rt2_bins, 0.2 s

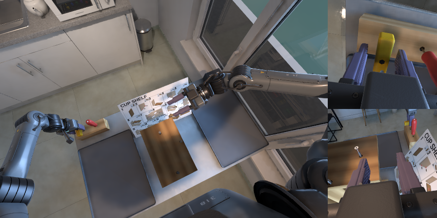R 376 -139 394, -1 94 -34, 100 1 0, 47. L 558 384 127, 4 -1 -100, 1 -100 1, 47. Base. Camera 209 -21 962, 30 -13 -94, -40 -92 0

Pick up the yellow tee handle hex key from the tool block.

0 128 128 128 128 128 128 129 129 128 116 128 128 128 127 128 128 128
